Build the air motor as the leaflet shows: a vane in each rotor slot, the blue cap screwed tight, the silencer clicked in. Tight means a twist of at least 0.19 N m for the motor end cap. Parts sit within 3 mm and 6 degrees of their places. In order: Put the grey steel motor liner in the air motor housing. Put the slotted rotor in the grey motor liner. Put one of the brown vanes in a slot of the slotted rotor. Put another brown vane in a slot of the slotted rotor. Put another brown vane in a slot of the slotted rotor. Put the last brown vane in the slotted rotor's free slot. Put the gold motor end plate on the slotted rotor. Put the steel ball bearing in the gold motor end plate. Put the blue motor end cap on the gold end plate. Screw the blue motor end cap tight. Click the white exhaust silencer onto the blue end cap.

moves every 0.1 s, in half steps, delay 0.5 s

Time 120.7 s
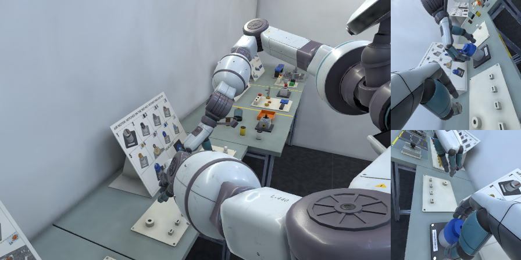C526 R505654479505600502414505448072t521511653i534604655m509604655e572546584 L478646428455588515502517402004t522460653i524424655m508446593e538561295

R438500491t497506500
R437500516t495506500
R447500539t493503500e507494504
R467502559t492500500e526498524
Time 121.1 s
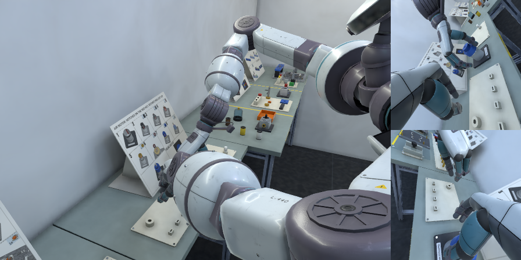C526 R502654467508600504415509449076t523507653i534604655m509604655e560543574 L478646428455588515502517402004t522460653i524424655m508446593e538561295

R489502568t493496500e535498531
R517506565t494492500e545502540
R541506553t498488500e554510546
R555500532t504486501e552512544
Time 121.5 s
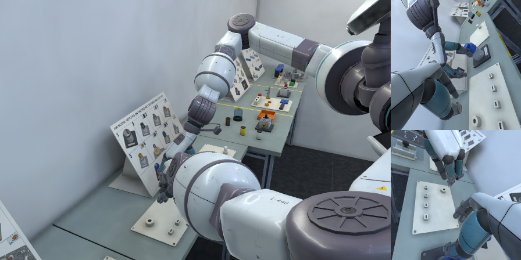C526 R490654466508600504414509449067t526517653i534604655m509604655e552540567 L478646427455588515502518402004t522460653i524424655m508446593e538561295

R565502512t506489500e542516535
R562500486500500500500t508493500e525518522
R548496463t509498500
R532502447t507501501
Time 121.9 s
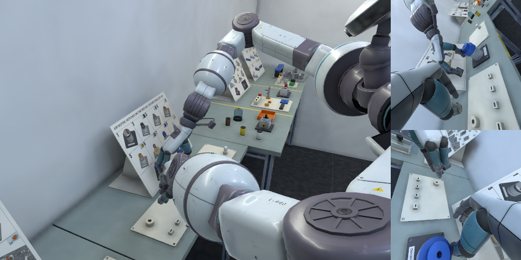C526 R489655478508600504415509448064t514520653i534604655m509604655e558539572 L478647428455588515502518402004t522460653i524424655m508446593e538562295

R510504441t505504501
R485500442t503505500
R465502453t501506500
R448500471t499506500
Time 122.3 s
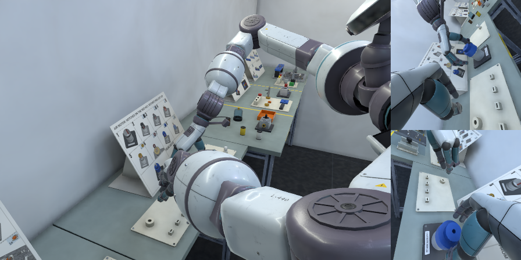C526 R499654480507600504415508448078t517506653i534604655m509604655e567542580 L478646428455588515502518402004t522460653i524424655m508446593e538561295

R442500492t497505500
R444500515t496504500
R450502538t493503500e505496504
R467502557t491500500e522498519
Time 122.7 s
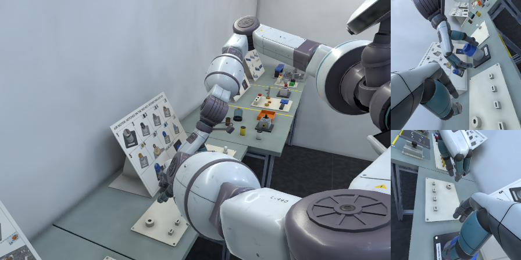C526 R502655468507600504415508448077t525507653i534604655m509604655e559543574 L478646428455588515502518402004t522460653i524424655m508446593e538560295

R491504568t491496500e540498536
R518504567t493492499e552502546
R541504555t497488500e552508544
R557504533t502487500e549512541
